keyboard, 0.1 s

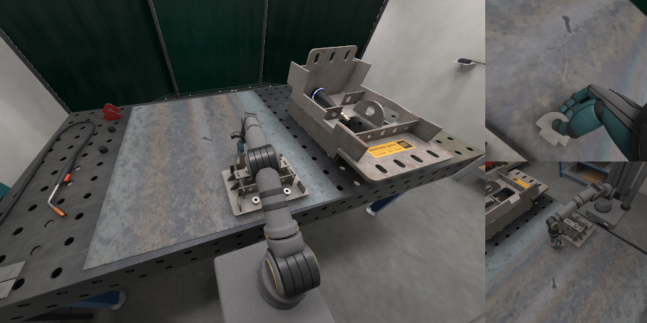R -7 603 606, 1 87 -49, -26 48 84, 18, tips 13 24 104, 17 55 105, 3 54 105. Base. Camera 627, 0 73 69, 100 0 0

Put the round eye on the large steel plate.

> a1 r11 w5 i2 j1 z9 thumb 0 -5 0 index 0 5 0 middle 0 6 0
